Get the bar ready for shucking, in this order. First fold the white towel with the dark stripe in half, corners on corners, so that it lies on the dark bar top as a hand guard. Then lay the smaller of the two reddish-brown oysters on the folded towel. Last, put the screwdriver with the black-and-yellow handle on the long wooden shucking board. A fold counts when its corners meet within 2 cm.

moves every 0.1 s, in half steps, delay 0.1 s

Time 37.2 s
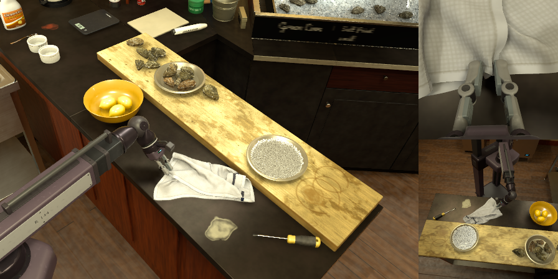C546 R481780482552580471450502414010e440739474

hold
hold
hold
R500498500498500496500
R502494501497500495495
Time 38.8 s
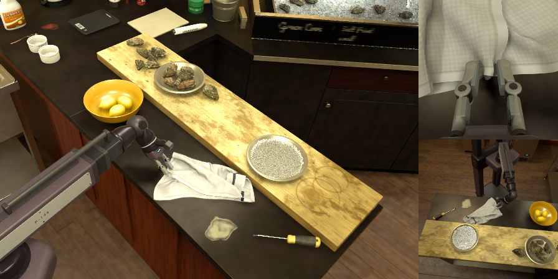C546 R481779482554579470450501414023e439739474

R500490500496500492500
R498484499493500487500
R497484495491500485500
R493486489494500488500
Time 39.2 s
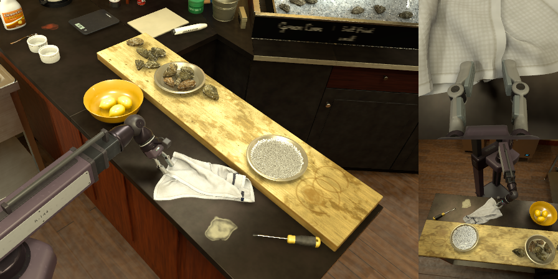C546 R481776481559574467450502414028e437739475

R493490487496500492500
R494494488
R497498495
hold
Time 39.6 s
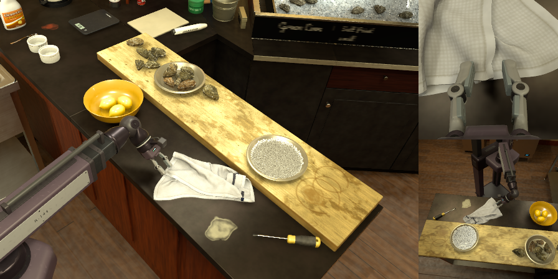C546 R479775479563570466450502413028e434739473

hold
R500500500500506500500
R497500500502512501503
R497502500500516503503
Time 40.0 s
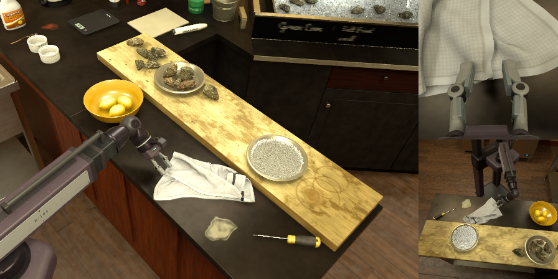C546 R479775479562570464447503415028e434739474

R499502502500518503496
R499502502500518500500
R496502502500518500500
R496502502502518501500
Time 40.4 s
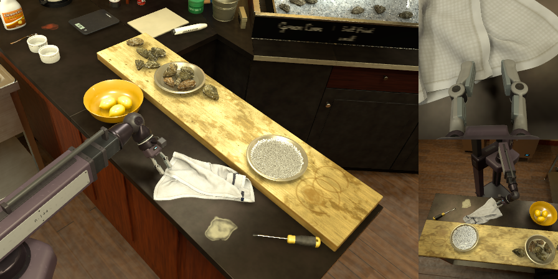C546 R479775479556570456436502423026e436739477

R497502503502518501500
R497502503500518503500
R499502502500518503500
R499500502502518501503
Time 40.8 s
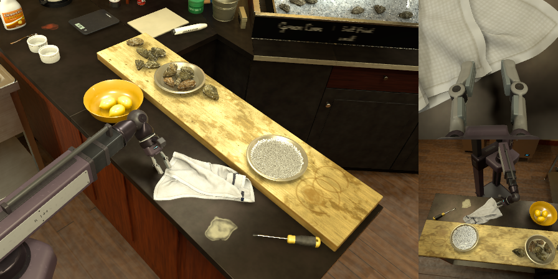C546 R478776479548572449426502432026e439739481

R496500502502518501500
R496502502502518501500
R497502500502518501495
R497502500500518500500
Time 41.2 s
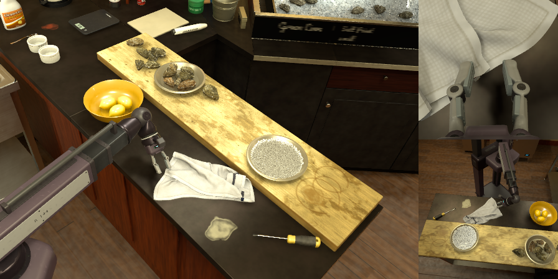C546 R478776479540573444418502443029e442739484

R496502502502518501500
R496502502502518501500
R499500502500514500500
R499502502500508500500
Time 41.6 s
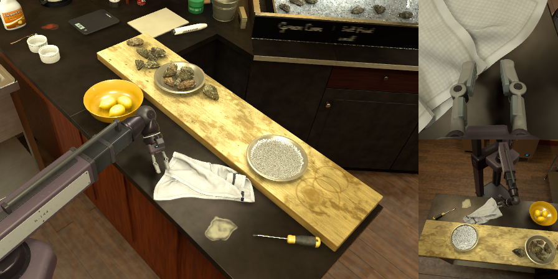C546 R477776480532573440411502455024e445739487

hold
R500500500
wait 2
R503504500503500503500
R505508497507500503500
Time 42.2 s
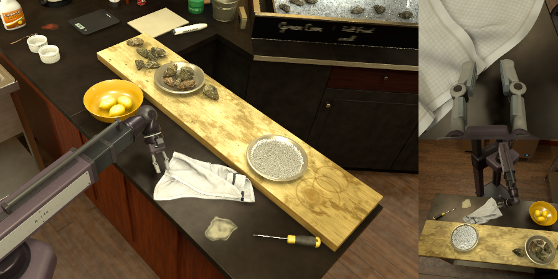C546 R477776480531573439410502457024e446739488

R507510498509500505500
R507510498509500505500
R506508499509500505500
R501508498507500503500
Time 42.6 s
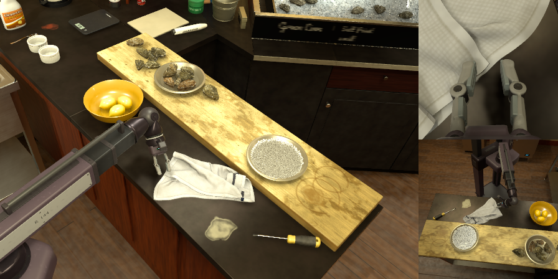C546 R478779479528578444410502457024e448739485

R500508500506500502500
R500506500506498502493
R502504501
R503500503502500501486
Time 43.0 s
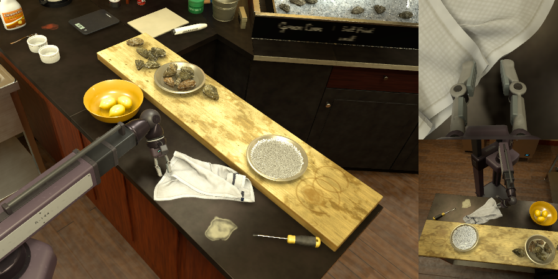C546 R479780479527581448410502457024e449739483

R506500502
R506502502499500502494
R506502502500500500495
R505500504
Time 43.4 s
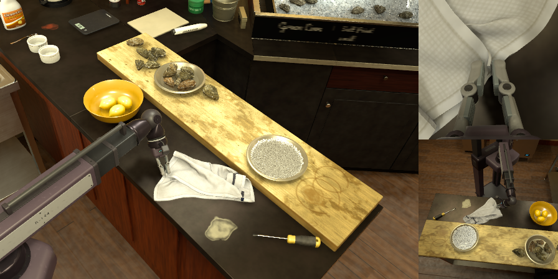C546 R480780480527581448410502456005e450739484

hold
hold
hold
R502500501497500500500
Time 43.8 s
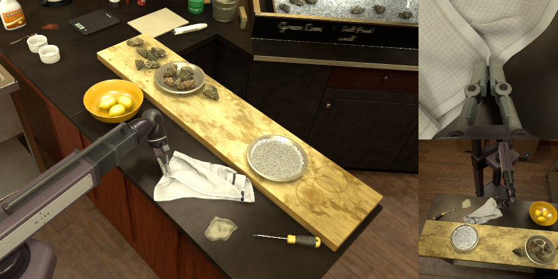C546 R480780480527582449410502457002e451739484

hold
R502500501500500500500
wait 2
R501494498496500499500
R503488497491498495500
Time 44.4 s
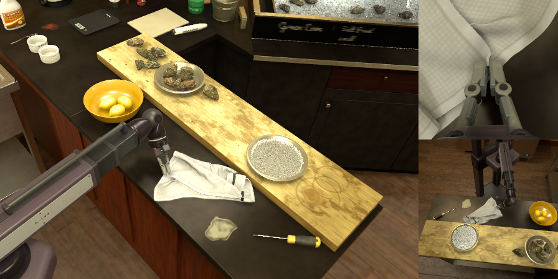C546 R480780480527581448410502457002e451739485

R502484494488498493500
R501484493488498493500
R502482491487498494500
R500482490485498493500
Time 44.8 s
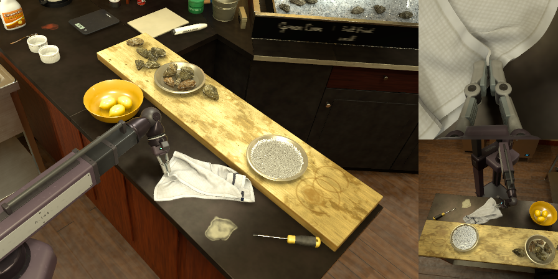C546 R481777479531575442411502455002e449739486

R502480488486496491500
R501478486485496490500
R500480487486498491500
R500484490489498494500
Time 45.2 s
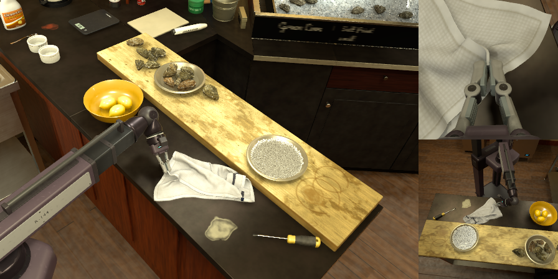C546 R481773476537567435412502453002e447739486

R501490496493498497500
R501496498
hold
hold
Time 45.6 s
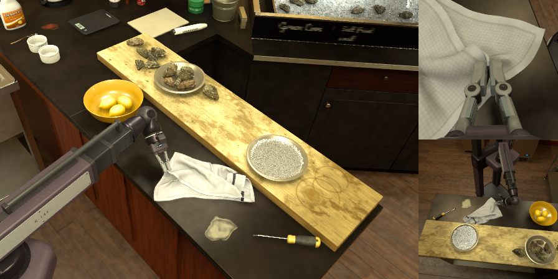C546 R481771475539562432412502452002e446739486

R500498500
R500490500e500490500
R500474500e500474500
R500462500e500462500
R500462500e500462500
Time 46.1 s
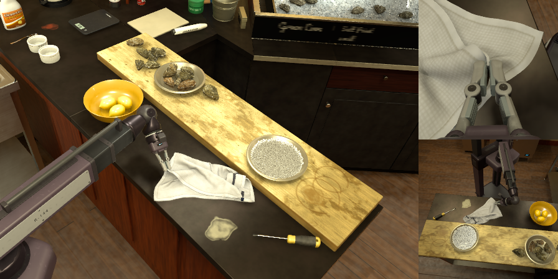C546 R481768475539562432412502452002e446737486

R500474500e500472500
Re500490500
hold
hold
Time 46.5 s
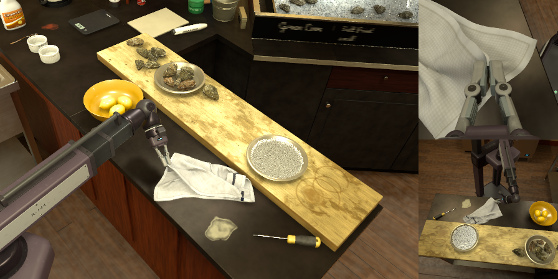C546 R481763474539562432412502452002e446731486

hold
R501492496497496497500
R502486488494490495500
R502484481491488495500
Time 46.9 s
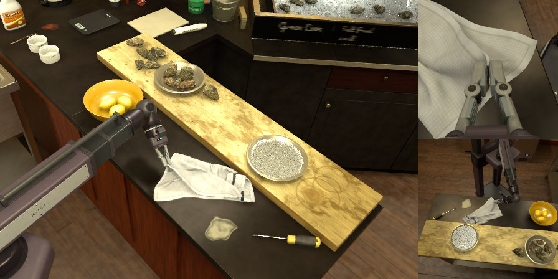C546 R482762474540561432413503451002e446731486

R502484478489488494500
R500492472495488496500
R495502465500490500500
R492512468506496505500
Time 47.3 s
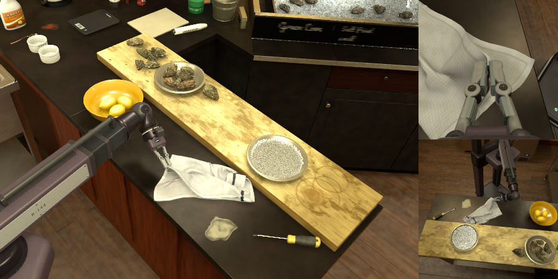C546 R482759469549556433418502443002e442731481

R490518477511500509500
R489522481514502509500
R488522480515504510500
R489520481512504510500
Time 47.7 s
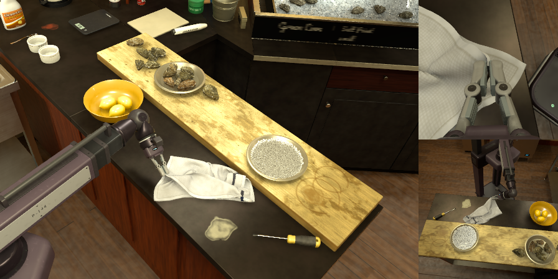C546 R480763463547562437419503442002e440731473

R493518484512504510500
R496518486511504509500
R494516488511502509500
R495514491511502506500
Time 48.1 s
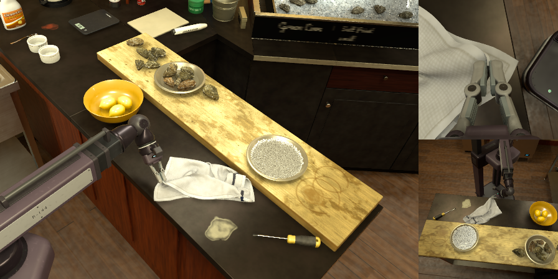C546 R478767460540571442417502445002e441731467

R496512492511504506500
R498514493509504508500
R498512493509502508500
R497512495509502508500
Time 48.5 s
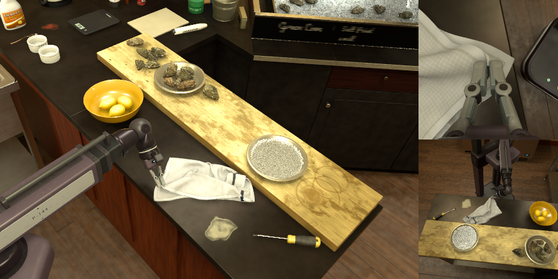C546 R477770458535578447415502447002e442731463

R495512493511502506500
R496512492511504506500
R496510492511504506500
R497510495511502506500
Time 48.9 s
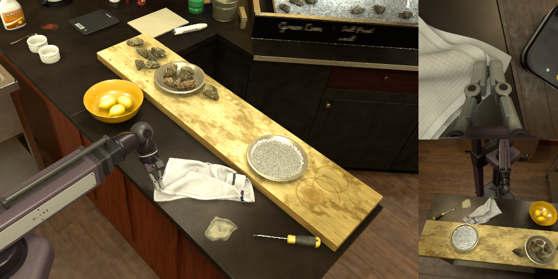C546 R476773456530583453414502449002e443731459

R497510495509502508500
R496510492509504508500
R496508492509504505500
R496508492509502505500
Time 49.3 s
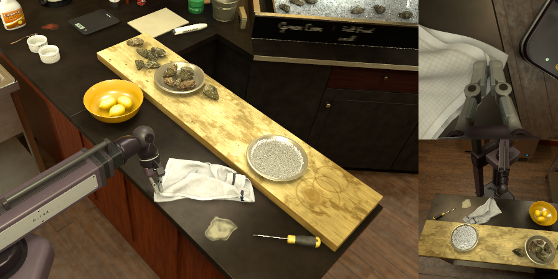C546 R475775455524588459413501451002e445731456

R498508493509502505500
hold
R500502500502500501500
R499500502
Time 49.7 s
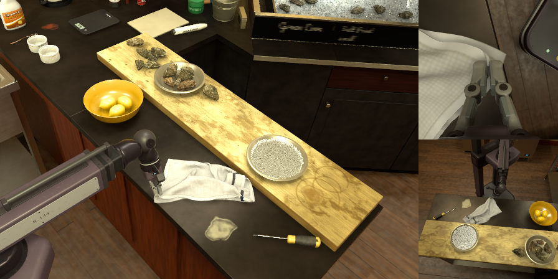C546 R475776453521591464412501452002e445731452

hold
hold
R498502499502502501500
R497504495505504504500
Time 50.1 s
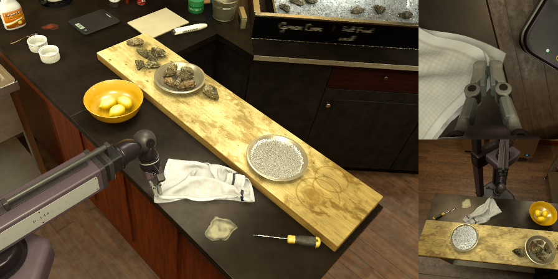C546 R475776453521591464412501452002e445731452

R496504492506504505500
R496504492507506503500
R495504493507506503500
R495504493507504503500
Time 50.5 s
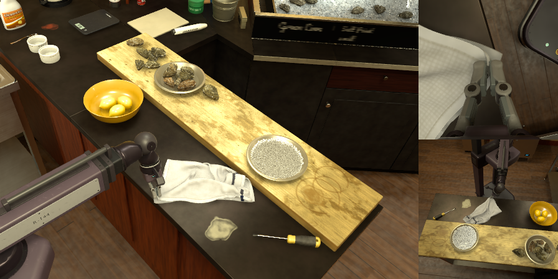C546 R474777452517593467411501455002e446731450

R498504493506504502500
R499504494505504504511
R498502496503506503500
R497500497500508500519
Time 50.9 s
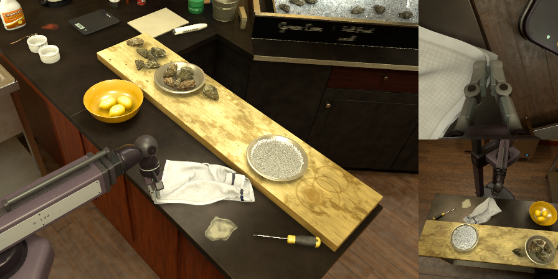C546 R473778451514595471409500458005e447731447

R497498497498510499500
R497498497496508499506
R497496500494506498500
R497496503493502497500
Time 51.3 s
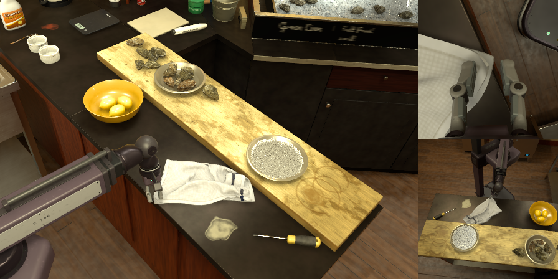C546 R473778450512594469407500464026e447731447

R499494504491498495500
R501492506488498496500
R501488506485496493500
R502486507483496492503
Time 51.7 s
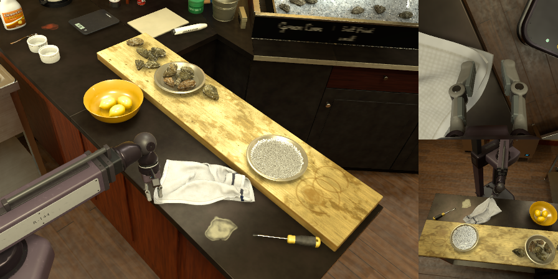C546 R473777451515592463407501464026e445731451

R501484506482496493500
R501484506482496493504
R501482506483496492500
R501482506483496492500
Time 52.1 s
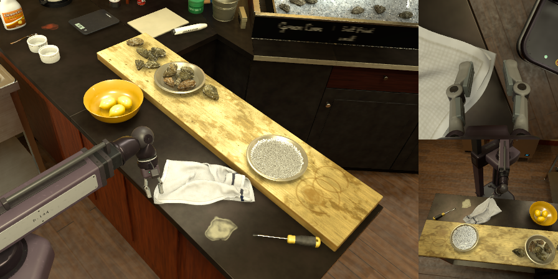C546 R473774452521585452408501461030e443731456

R502480507483496492500
R501480508483496492500
R501482506485496493500
R500484503488496493505
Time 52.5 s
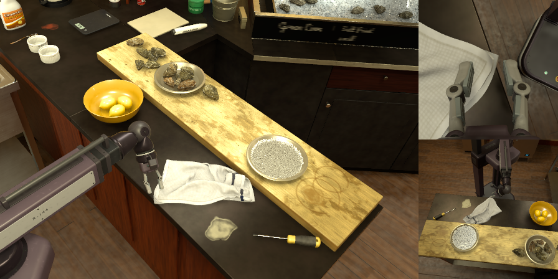C546 R473770453528576442409502458030e441731461

hold
hold
R502500501499500502497
hold
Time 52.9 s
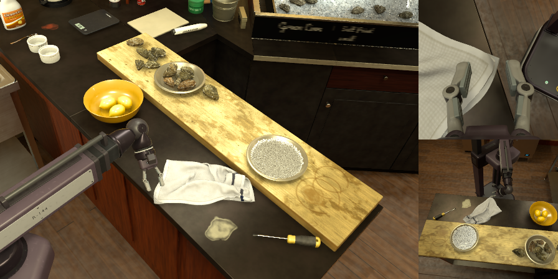C546 R473768453532572439410502456035e440731463

hold
hold
hold
R506512502510504503484
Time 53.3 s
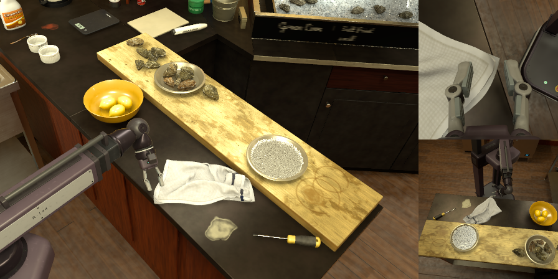C546 R473768454531572438410502456032e440731464

R513522503519508508468
R513528500524512512500
R507530495527514514500
R499528492528514513500
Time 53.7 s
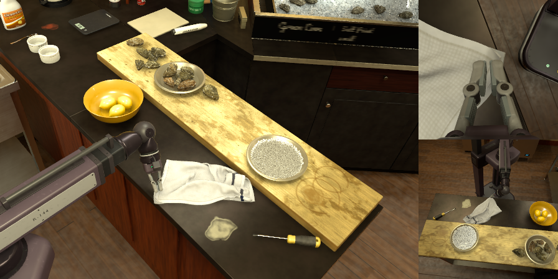C546 R475772454522582448407501463000e445731461

R494522488525512510500
R492518488522510508500
R490514490521510506500
R493512492521508506500
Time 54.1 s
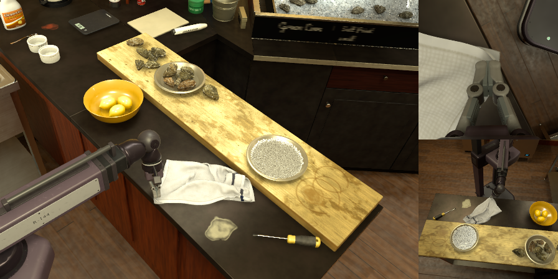C546 R474777451512592462404501471000e448731453

R495512493521506506500
R495510493521502506500
R493508492519500505500
R497504495510500503500
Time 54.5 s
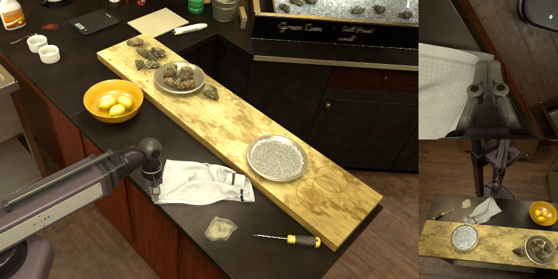C546 R473779450506597477403500475000e449731445

R498502499502500501500
R499496502485498496500
R497486503473496491514
R499480507468492489510
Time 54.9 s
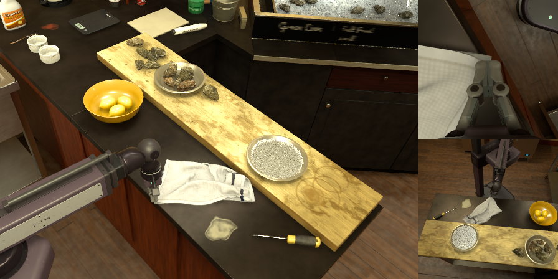C546 R472779449508596473403500474000e448731444

R502478507466488488519
R505474509466486488500
R507470511467486486516
R511466512469486488500
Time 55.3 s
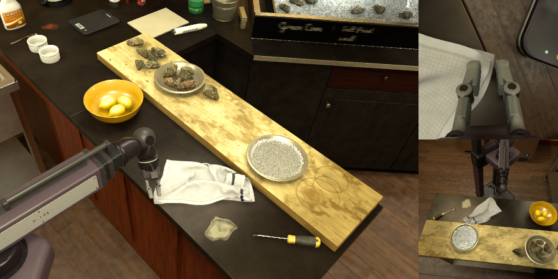C546 R473774451519585451406501465020e445731455

R511468512472488487500
R508480509483492492500
hold
hold
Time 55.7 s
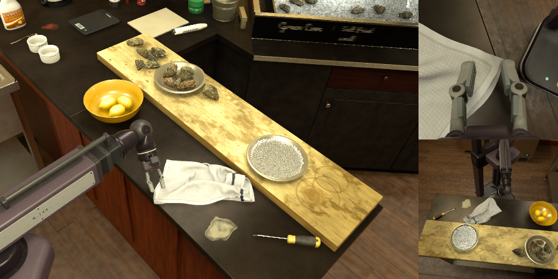C546 R475769453530574440409502458026e443731462

hold
R516498500500494500500
R537498499500488500500
R557500500500480500500
R570500503500474500504
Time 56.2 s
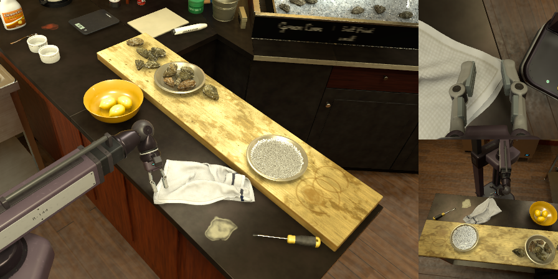C546 R479768453532574441411502454026e445731462

R576498502498472499500
R577498503498472499500
R578500502500472500500
R580498503500472497500
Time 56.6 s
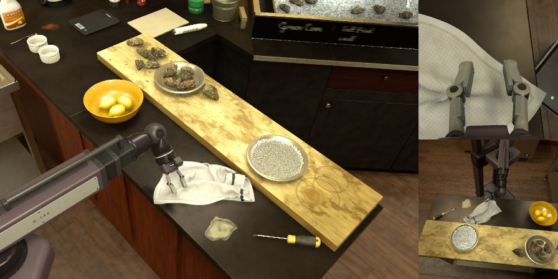C546 R495768453543574448422501437030e454731460

R580498503500472497500
R578498502500472497500
R578498502500470497503
R577498503498470499500
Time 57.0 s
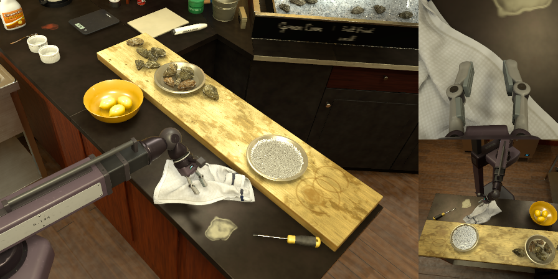C546 R512768454554573458437502422030e466731457

R577498503498472499500
R578498502501472498496
R578498502501472498500
R580498503500472497500
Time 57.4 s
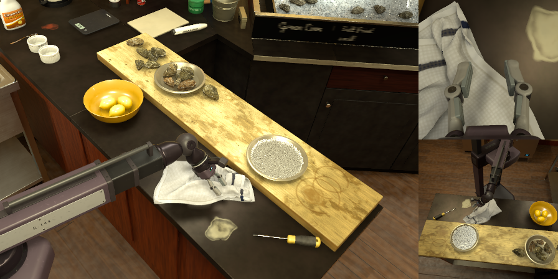C546 R529768454562573471456502410031e478731453

R579498504500472497500
R572500504500474500500
R554500503500478500500
R537498502501484498500
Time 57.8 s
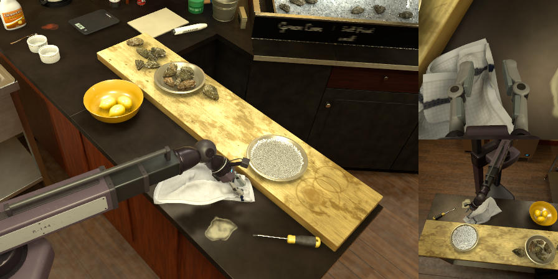C546 R546768455567573484475502403029e491731449

R518498499501492498500
R506500499
hold
hold
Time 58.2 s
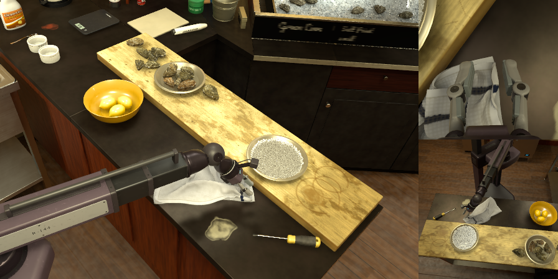C546 R551768455568572489482502402029e496731447

R510514498500494513486
R519528495503486525471
R524532496503484531500
R519530495502484532500
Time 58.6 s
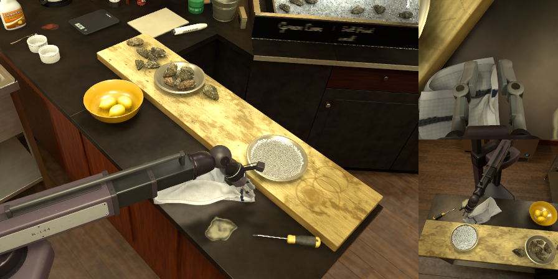C546 R554771454559580494489502401015e501731445

R511526499500486531500
R506524499500490528500
R503518500501492524500
R500510500501496518500
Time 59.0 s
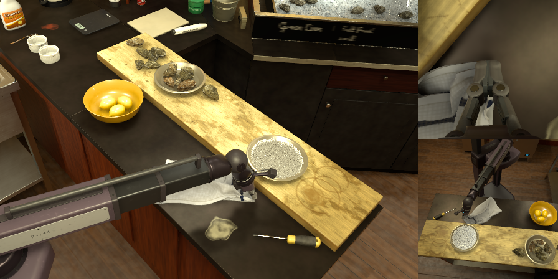C546 R556777454540592500498501400000e513731443

R500504500500498510500
hold
hold
R500502500
R500506500
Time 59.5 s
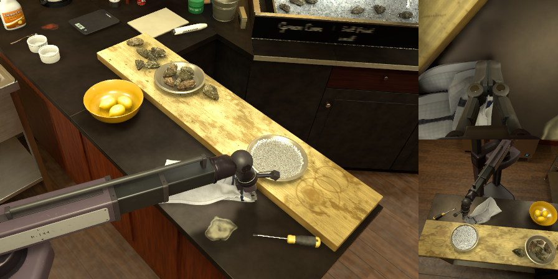C546 R556778454534594500500501400000e517731442

R500512500e500514500
R500514500e500514500
hold
hold
